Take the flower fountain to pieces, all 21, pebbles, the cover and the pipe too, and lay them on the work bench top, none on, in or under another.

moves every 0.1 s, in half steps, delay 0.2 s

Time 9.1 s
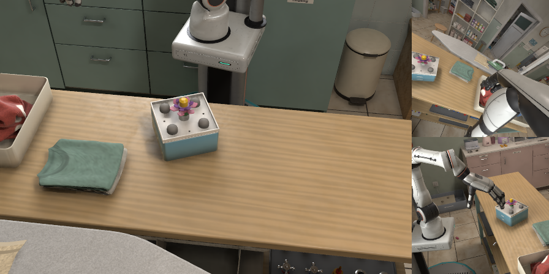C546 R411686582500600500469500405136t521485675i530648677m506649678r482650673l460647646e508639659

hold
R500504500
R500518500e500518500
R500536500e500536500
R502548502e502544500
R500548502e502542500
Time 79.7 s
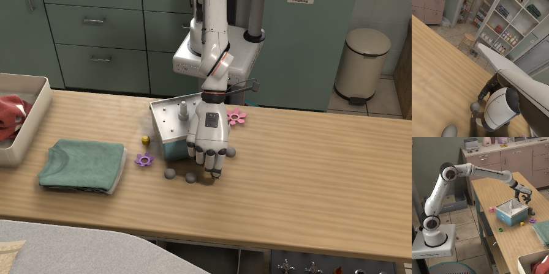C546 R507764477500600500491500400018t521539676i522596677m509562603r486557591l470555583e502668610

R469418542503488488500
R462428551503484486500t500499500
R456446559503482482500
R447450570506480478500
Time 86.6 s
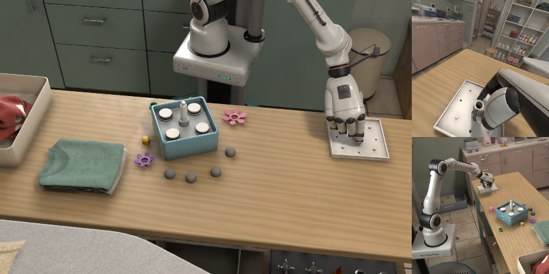C546 R616767513534594497492500400013t522542676i522589678m510564589r485561579l469559572e530667621

Rt500498500i500502500
Rt500495500i500506500m500499502r500499502l500499502
Rt499491500i499511499m500500503l500500504
Rt499490500i499511499m499499510r500497508l501498505
Rt499492500i499508499m499501510r500498505l502497508
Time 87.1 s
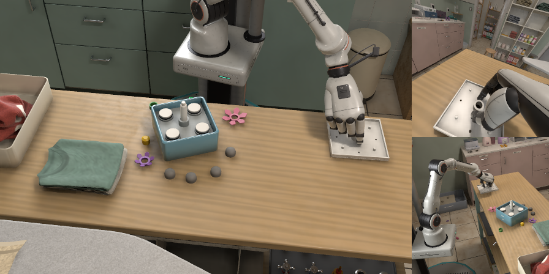C546 R615767513534594497492500400018t522539677i522592678m510563590r485561580l468559573e530667621

Ri500500501m499500509r501496506
Ri500497501m500498505r501498505l500500504
Ri500496500m500499505l500500503
Rt500504500r500501505l501499503
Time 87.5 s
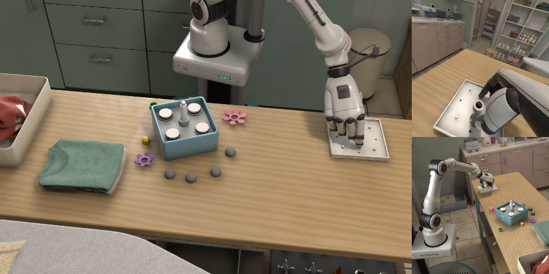C546 R615767513534594498492500400032t522530676i521603678m509563601r486557587l470556581e530667621

Rt500511499i501489498m500501500r499501502l501499501
Rt501520496i502481496m500500496r499501497l501501496
R500498500t502523495i503478495m500500495r500500496l501501496
R498478500t500495501i499508501m500500503r500500502l500500502
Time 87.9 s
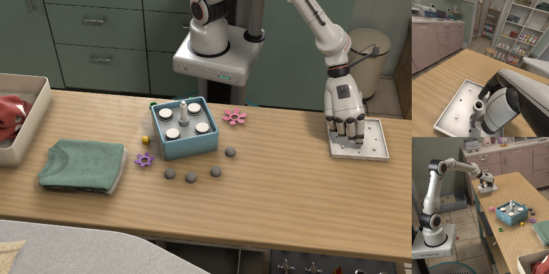C546 R615767513534594498492500400027t522532676i522598678m509562605r486557593l470555584e530667621

R498452500t499491502i498512502m500500503r500500503
R488442501t499490502i498513502m500500503r500500503l500500503
R474452502t500496501i499504501m500500501r500501502l500500501
R452464503500496500500t500501500i500499500
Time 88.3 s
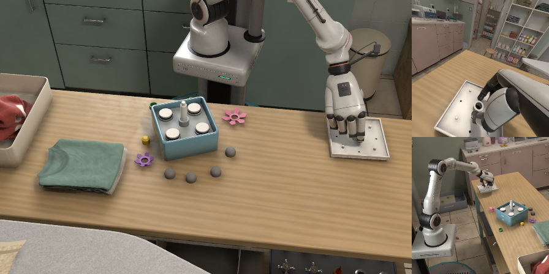C546 R615763512534594497492500400021t522537676i522596677m509562604r486557592l470556584e529667622

R432474503500494500500i500497500r500500501
R412478502500492500500
R400478501500492500500
R394478500502492500500l501500500
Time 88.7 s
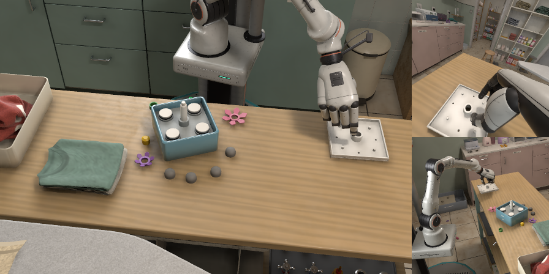C546 R606755513534594498494500400026t521534677i521600678m509561605r486557594l469556585e523663627

R394478502502492500500
R394478502500490500500
R396478503500490500500
R394476500502492502500
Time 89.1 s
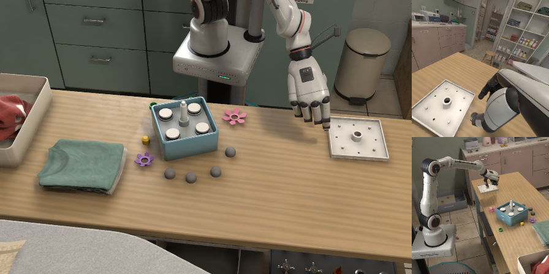C546 R584750513534594500500500400025t521534677i521599678m509561605r486557594l470556585e512658634

R394478500502492502500
R396480503502490502500
R394480502502490500500
R396478503500492500500
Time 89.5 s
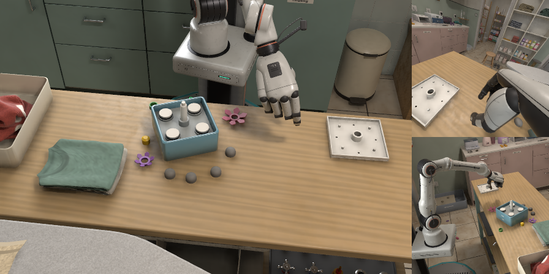C546 R561746513534594502507500400025t521534677i521599678m509561605r486557594l470556585e506657640

R396478503500492502500
R396478503502490502500
R394478500502490502500
R396480501502490502500
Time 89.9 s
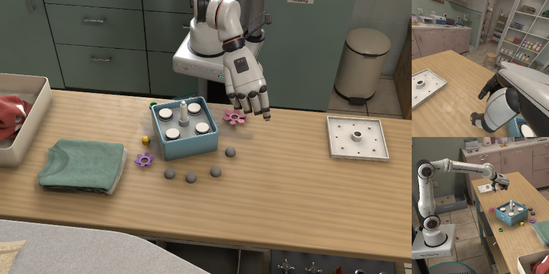C546 R539741513535594504513499401025t521534677i521599678m509561605r486557594l470556585e502656643

R396480501502492502500
R396480503502492500500
R394480502502490500500
R392480502502490502500
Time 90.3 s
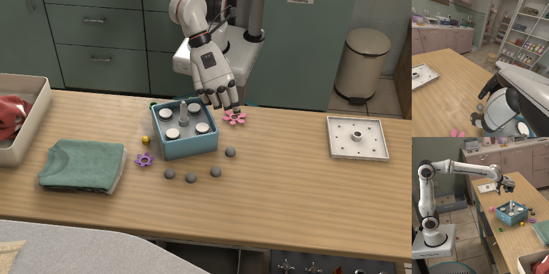C546 R516737513534594506520499402025t521534677i521599678m509561605r486557594l470556585e499656641

R396480501502492502500
R406482501502492502500
R424486503502492500500
R452492503
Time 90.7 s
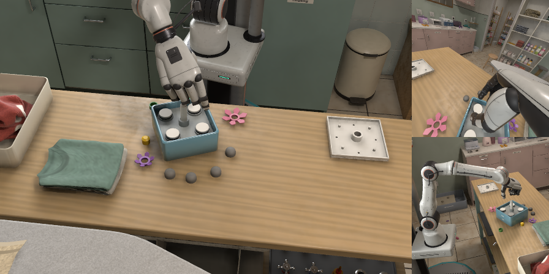C546 R493732513533594508526499403025t521534677i521599678m509561605r486557594l470556585e494658635

hold
R498500502
hold
hold
